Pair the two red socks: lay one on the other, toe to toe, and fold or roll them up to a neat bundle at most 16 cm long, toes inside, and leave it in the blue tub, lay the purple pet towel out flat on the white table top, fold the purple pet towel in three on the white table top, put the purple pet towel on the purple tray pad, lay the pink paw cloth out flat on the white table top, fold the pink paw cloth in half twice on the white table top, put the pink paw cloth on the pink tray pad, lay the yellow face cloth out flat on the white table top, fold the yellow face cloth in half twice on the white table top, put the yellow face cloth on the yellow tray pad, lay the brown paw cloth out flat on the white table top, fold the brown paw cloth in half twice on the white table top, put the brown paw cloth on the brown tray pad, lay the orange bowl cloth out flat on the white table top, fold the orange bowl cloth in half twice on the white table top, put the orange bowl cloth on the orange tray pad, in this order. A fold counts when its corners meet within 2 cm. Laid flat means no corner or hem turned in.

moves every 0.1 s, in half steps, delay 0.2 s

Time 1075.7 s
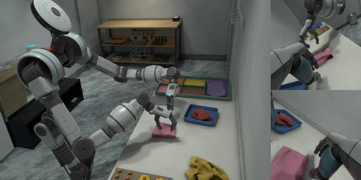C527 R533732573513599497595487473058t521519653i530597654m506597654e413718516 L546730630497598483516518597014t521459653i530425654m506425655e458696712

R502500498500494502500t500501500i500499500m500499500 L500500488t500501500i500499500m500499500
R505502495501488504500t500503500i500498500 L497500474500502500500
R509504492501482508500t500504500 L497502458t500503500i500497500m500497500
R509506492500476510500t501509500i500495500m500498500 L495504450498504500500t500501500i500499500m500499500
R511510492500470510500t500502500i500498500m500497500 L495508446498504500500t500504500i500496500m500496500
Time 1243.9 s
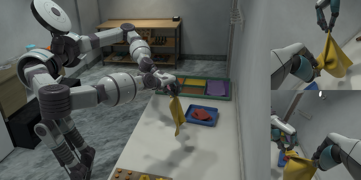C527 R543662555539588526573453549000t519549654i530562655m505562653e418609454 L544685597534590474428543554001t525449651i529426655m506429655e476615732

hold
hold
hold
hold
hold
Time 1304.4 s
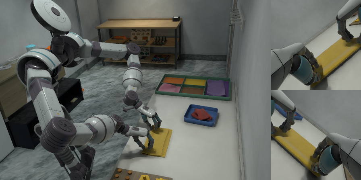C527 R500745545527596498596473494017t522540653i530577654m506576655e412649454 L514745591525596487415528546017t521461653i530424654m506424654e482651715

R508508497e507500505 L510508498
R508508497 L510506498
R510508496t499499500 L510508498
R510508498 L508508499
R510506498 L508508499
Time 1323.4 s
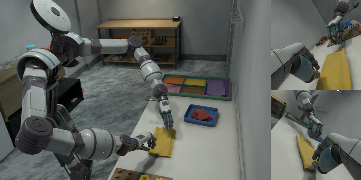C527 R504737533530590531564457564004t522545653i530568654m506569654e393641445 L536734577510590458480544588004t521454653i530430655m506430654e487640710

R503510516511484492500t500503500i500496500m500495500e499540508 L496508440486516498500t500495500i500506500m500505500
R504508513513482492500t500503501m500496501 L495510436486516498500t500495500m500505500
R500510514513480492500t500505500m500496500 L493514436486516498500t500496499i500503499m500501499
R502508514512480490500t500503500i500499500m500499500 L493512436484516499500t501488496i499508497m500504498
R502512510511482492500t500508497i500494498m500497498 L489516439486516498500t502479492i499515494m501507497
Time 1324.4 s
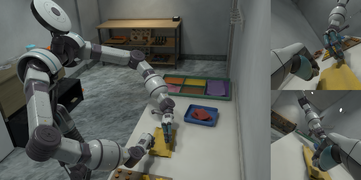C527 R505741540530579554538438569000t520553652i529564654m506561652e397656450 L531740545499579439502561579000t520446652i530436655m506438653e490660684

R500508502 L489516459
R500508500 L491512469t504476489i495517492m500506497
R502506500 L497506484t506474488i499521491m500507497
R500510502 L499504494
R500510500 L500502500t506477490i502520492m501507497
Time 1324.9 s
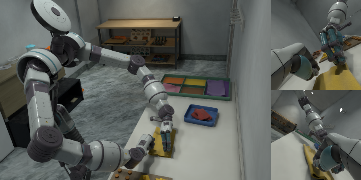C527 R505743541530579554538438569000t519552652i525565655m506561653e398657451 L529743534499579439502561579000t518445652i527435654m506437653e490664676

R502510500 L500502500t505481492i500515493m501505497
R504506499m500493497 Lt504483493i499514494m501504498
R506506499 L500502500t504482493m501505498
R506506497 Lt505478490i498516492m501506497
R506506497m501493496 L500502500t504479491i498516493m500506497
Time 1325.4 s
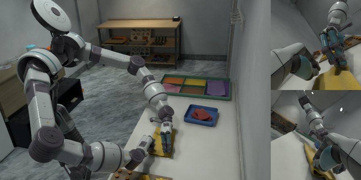C527 R506745541530579554538438569000t519552652i525564655m506560653e398658451 L529744533499579439502561579000t520445652i531436655m506438653e490664675

R506504499 L500502500m500506497
R506504499 L498504500t504477490i496517493m500507497
R504504499 Lt504480491i496515493m501506497
L500500500t504482493i498514494m501505498
Lt505484494i501514494m501504498
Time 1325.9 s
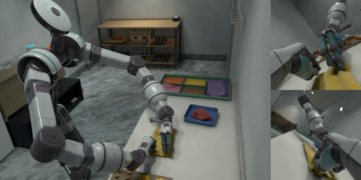C527 R507747540530579554538439569000t519552652i525564655m505560652e400659452 L529745533499579439502561579000t519444652i529436655m506438653e489665675

Lt505481492i500515493m500505497
Lt504484493i498513494m500505497
Lt504482493i498514494
R504502499 L500502500t505478491i498517493m501506497
R506504499 Lt505477490i499519492m501507497
R504506499 L500502500t505482493i499515494m501505498
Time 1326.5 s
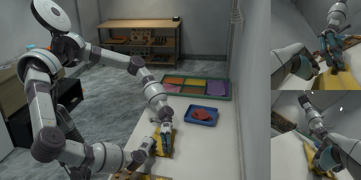C527 R507747540530579554538439569000t519552652i525564655m505560652e400659452 L529745533499579439502561579000t519444652i530435655m506437653e489665675

R502506498 L500502500t503487495i497511495m500504498
R502506500 Lt503488496i497510496
L500502500t503489496i498510496
L500502500m501503499
R500502500 L500506500t503491497i499509496
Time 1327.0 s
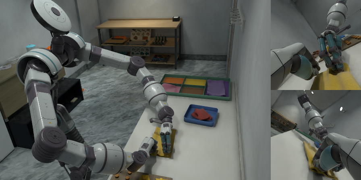C527 R508748540530579554538438569000t519552652i525564655m505560652e401660453 L529745533499579439502561579000t519444652i531435655m505437654e489665675

L500510500
L502512500t503490496
L502512500t504488496i499511496m500504498
L502508500t504487495
L500506500t506473487i498522490m501509495
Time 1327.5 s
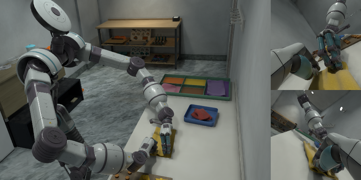C527 R508748540530579554538439569000t519553652i525564655m505560652e401660453 L529747533499579439502561579000t519445652i531435655m506437654e489667674

hold
L502502500
L506500499t506474488i499522490
L510500496
L510500496
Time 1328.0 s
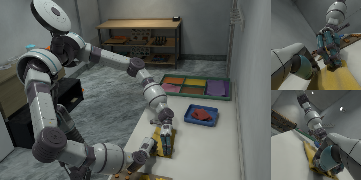C527 R508748540530579554538439569000t519553652i525564655m505560652e401660453 L529748533499579439502561579000t519444651i529435655m506437654e489667674

L510500496
L510500498
L510500496
L508500499
L506500499
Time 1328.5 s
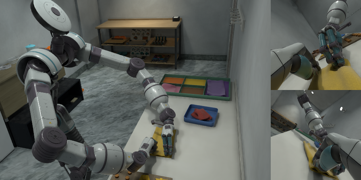C527 R508748540530579554538439569000t519553652i525564655m505560652e401660453 L531748533499579439502561579000t520443652i532436655m506437654e489667672

L504500499
hold
hold
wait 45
L496496503
L490494504
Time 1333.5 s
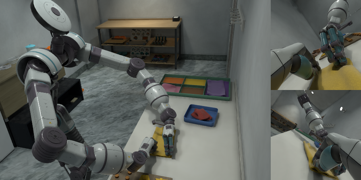C527 R508748540530579554538439569000t519553652i526564655m505560652e401660453 L532748532499579439502561579000t520443652i532436655m506437654e489667671

L485494505
L481498505
L482502503
L488504502
L494508501t503490496i497509496m500504498
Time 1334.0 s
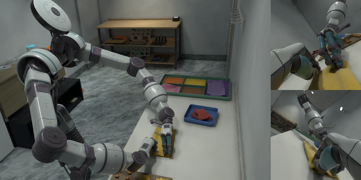C527 R508748540530579554538439569000t519553652i526564655m505560652e401660453 L529747533499579439502561579000t520443652i532437655m506437654e489667675

L498508502
L500508500t505474487i497521490m500509495
L502506500
L502506500t506474488
L504504499
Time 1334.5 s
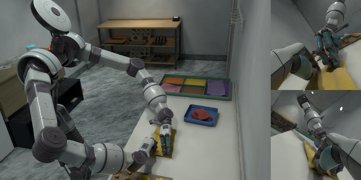C527 R508748540530579554538439569000t519553652i526564655m505560652e401660453 L528749533499579439502561579000t519443651i531436655m505437654e488668675

L508502499
L510500498
L510500496
L510502496
L510502496
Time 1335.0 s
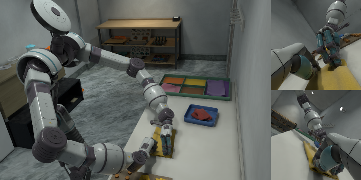C527 R508748540530579554538439569000t519553652i526564655m505560652e401660453 L530749533499579439502561579000t519443651i532436655m505437653e488668673

L510500498
L508500499
L506502499
hold
hold
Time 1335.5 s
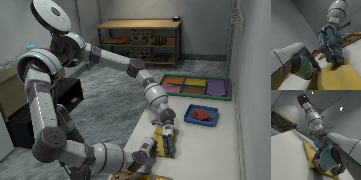C527 R508748540530579554538439569000t519553652i526564655m505560652e401660453 L531749533499579439502561579000t519443651i532436655m505437653e489668672

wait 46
R500496500t506527488m501494497
R500492500t505518493i503485493m501497498
R500488500t503502499i504498498m500506501
R500486500t502492501i504511501m500509501
R499482504493500505500t502491501i502508500m500510501
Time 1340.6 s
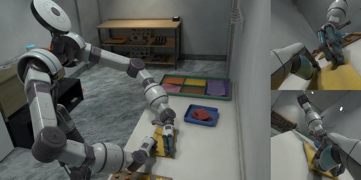C527 R508747540530579554538439569000t519552652i527564654m505560653e400660453 L532749533499579439502561579000t519443651i532436655m505437653e489668672

R495480509487500508500i501505500m501508501
R494482509i500501500
R491496506m500502501 L500502500
R490504502
R494502501
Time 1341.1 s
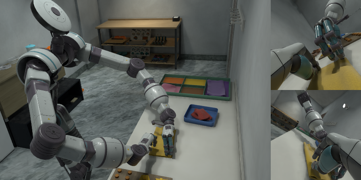C527 R507743541527583549541444572008t522544653i530572655m506572654e401654451 L532749533499579439502561579000t519442651i532436655m505437653e489668671

R496504501
R498506500
R500508500
R504506499
R506506499
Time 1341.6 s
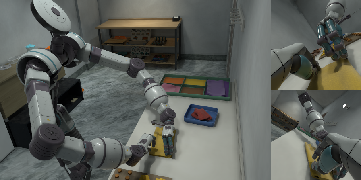C527 R506745541527583549541444572009t522544653i530572655m506572655e400654451 L532749533499579439502561579000t519442651i532436655m505437653e489668672

R506506497
R506506499
R506504499
R506504499
R508504499
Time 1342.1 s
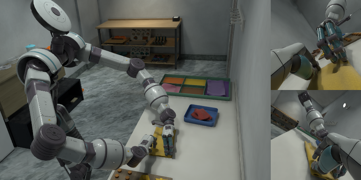C527 R507746541527583549541444572009t522544653i530572655m506572655e401655451 L532749533499579439502561579000t519442651i532436655m505437653e489668672

R508504499
R506504497
R504504497
R504506497
R504506497t499500501
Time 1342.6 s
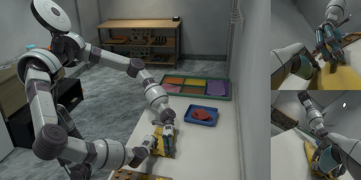C527 R509747541527583549541444572008t522544653i530572655m506572655e403656452 L532749533499579439502561579000t519442651i532436655m505438653e489668672

R502506500
R500506500
Rt499497501
L502502500
L506502497
Rt499495501 L508502497
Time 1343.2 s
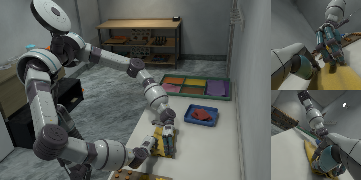C527 R509748540527583549541444572006t522547653i530572655m506572655e403656452 L532749533499579439502561579000t519442651i532436655m505438653e489668671

L508500497
Rt499494501 L508500499
L508502499
Rt499493501 L508502497
R502504500 L507502495
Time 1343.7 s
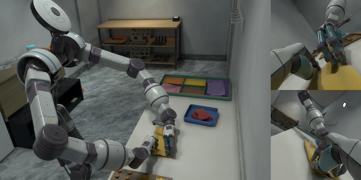C527 R509747540527583549541444572006t521546653i530572655m506572655e403656452 L533749532499579439502561579000t519442651i532436655m505438653e489668670

Rt499493501 L508500497
Rt499493501
Rt499493501
hold
hold
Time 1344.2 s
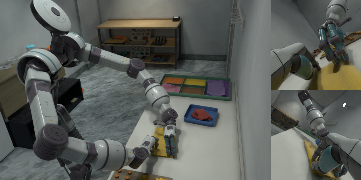C527 R509747540527583549541444572008t521544653i530572655m506572655e403656452 L534749532499579439502561579000t519442651i532436655m505438653e489667669

R500490500t499493502 L502486500t505478490i497519491m501507496
R500476500 L502470500t504490496i498511495m501503498
R500466498 L503460506t503506501i498498499m501495500
R500468498t501501500 L501464516t502507502i499498500m501497501
R499474496t501505499 L505468540502500502500t502510502i500495500m500494501
R503478493 L509470561t502510502i499495500m500494501
R505482491 L514476581504500499500t501507501
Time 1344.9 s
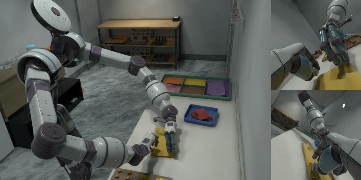C527 R509741540527583549541444572014t521539654i530572655m506572655e402652450 L535741534499579439502561579000t520447652i531433655m506434654e491661675

R505490491t500502500 L514484591t500502500i499499500m500499500
R507490493t500501500 L514488591502502502500t500502500i500498500m500498500
R509492494500498500500 L507494586502502502500
R514494502500496500500 L500496581504502501500
R521496506502494498500 L492500583
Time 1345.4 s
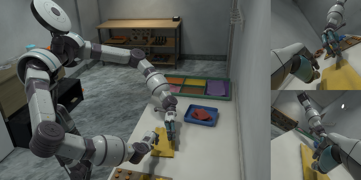C527 R510737538527583549540444572009t521543654i530572655m506572655e402650450 L538736556499581441502559581006t521455653i530429654m506429654e490653693

R529498515502494498500e535502514 L484502584502500502500
R534500520502496500500 L478504583502500502500
R535498526502494500500 L472502574
R535498528502494500500 L470498562502502500500
R534500535 L468502548
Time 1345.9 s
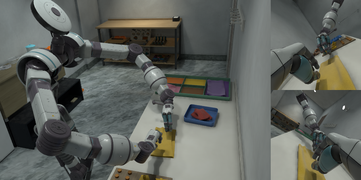C527 R516736541526582551537443573009t521543654i530572655m506572655e408650453 L535736575499582443501557582008t521456653i530428654m506427654e486650708

R536502540502500500500 L468504538
R537504550 L467508532502500502500
R537504561 L468508528
R536504569 L469508522
R534506567 L469510520
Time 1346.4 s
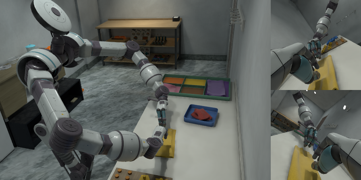C527 R527736552524581553535441573009t521543654i530572655m506572655e421654461 L526737589499583444502556583008t521456653i530428654m506427654e479648722

R528506558500500498500 L474508513e490498514
R522502543 L483506507
R512502522 L490504502
hold
R500500500
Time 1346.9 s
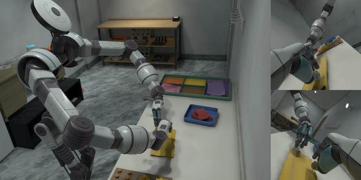C527 R534737567525581553534441573009t521543654i530572655m506572655e430657468 L520739593499583444502556583008t521456653i530428654m506427654e477648725

hold
L500500500
hold
R501500506 L500502500
R505502515 L498504500
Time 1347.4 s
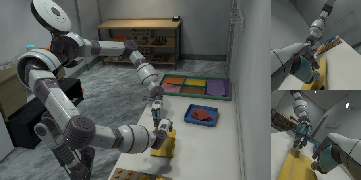C527 R534738567525581553534441573009t521543654i530572655m506572655e429657468 L519739593499583444502556583008t521456653i530428654m506427654e477648725

R507504529 L496508501
R512506543 L496510503
R514508554 L496510503
R516512558 L496510503
R514514558 L496510501
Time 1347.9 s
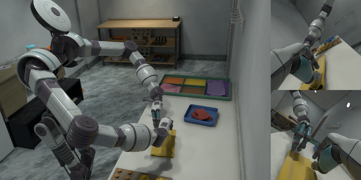C527 R537739576525581553534441573009t521543654i530572655m506572655e433660473 L518741593499583445502555583008t521456653i530428654m506427654e476649726

R513514553 L498510500
R510514545 L498508500
R506512535
R504510522 L500504500
R502504510 L500504500
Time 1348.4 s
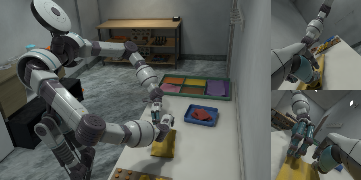C527 R540742589525581553534441573009t521543654i530572655m506572655e439664481 L518744593499583444502556583008t521456653i530428654m506427654e476651725

R500502502 L500506500
R500502500 L502508500
L504508499
R500502500 L506506499
L506504499
